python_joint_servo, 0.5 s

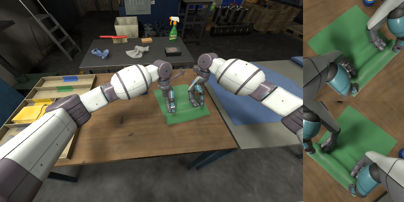R joints 78 51 -57 88 81 -105 14, 612 -343 850, -80 -13 -58, 53 30 -79, 27, tips 21 35 153, 30 81 154, 6 84 155. L joints 86 13 -73 85 80 -93 69, 582 -172 847, -80 -14 -58, -60 11 79, 27, tips 22 -35 153, 30 -81 154, 6 -83 154. Torso joints 455. Base. Head -6 50. Camera 204 -8 1407, 63 -6 -77, -10 -100 0
right.servo_j([1.359, 0.886, -0.995, 1.539, 1.410, -1.833, 0.249])
right.gripper.move(0.027)
right.move_thumb(0.021, 0.035, 0.153)
right.move_index(0.030, 0.081, 0.154)
right.move_middle(0.006, 0.084, 0.155)
left.servo_j([1.508, 0.222, -1.275, 1.488, 1.390, -1.627, 1.209])
left.gripper.move(0.027)
left.move_thumb(0.022, -0.035, 0.153)
left.move_index(0.030, -0.081, 0.154)
left.move_middle(0.006, -0.083, 0.154)
torso.move(0.455)
base.move(0.000, 0.000, 0.000)
head.move(-0.099, 0.881)

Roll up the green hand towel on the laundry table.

right.servo_j([1.391, 0.914, -1.011, 1.576, 1.412, -1.775, 0.254])
right.gripper.move(0.030)
right.move_thumb(0.021, 0.033, 0.153)
right.move_index(0.030, 0.083, 0.154)
right.move_middle(0.006, 0.084, 0.154)
left.servo_j([1.538, 0.231, -1.276, 1.522, 1.351, -1.625, 1.226])
left.gripper.move(0.031)
left.move_thumb(0.022, -0.033, 0.153)
left.move_index(0.030, -0.083, 0.154)
left.move_middle(0.006, -0.085, 0.155)
